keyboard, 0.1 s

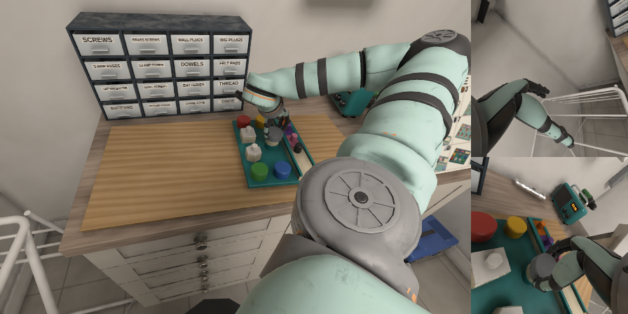R 149 407 513, 2 100 1, 79 -2 61, 46, tips 13 10 105, 21 68 105, 5 69 105. L -469 121 32, 0 100 0, 78 0 -62, 81, tips 13 10 103, 18 -89 104, 3 -90 105. Base. Head -52 42. Camera 490, 5 71 70, 100 -8 0

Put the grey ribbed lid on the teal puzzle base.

R> f3 x14
